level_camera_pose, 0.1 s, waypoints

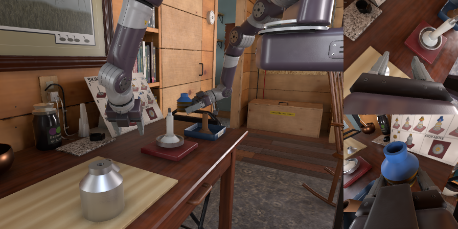R 67 242 1146, -90 37 -22, -24 0 97, 79. L -134 220 717, 2 79 62, 100 0 -3, 62. Base. Camera 1103, 0 23 97, 100 1 0
R517560536410537478476500597079 L466555429502579562600500497062 B500500500

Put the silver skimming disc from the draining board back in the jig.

R517560536410537479477500597068 L459556425501579561600500498065 B501499499
